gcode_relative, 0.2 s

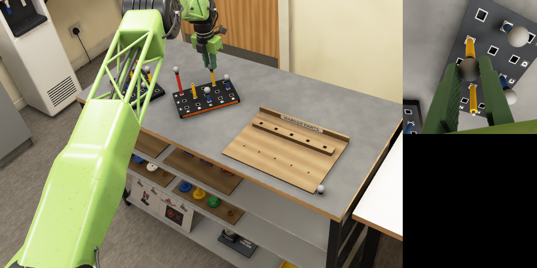R 1113 275 107, 0 -1 -100, -18 -98 1, 22. Base. Camera -50 -443 1034, 60 43 -68, 45 -88 -15

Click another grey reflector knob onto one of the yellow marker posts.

G91 G1 X0.2 Y0.3 Z-7.6 A0.0 B0.0 C0.0 S1.3
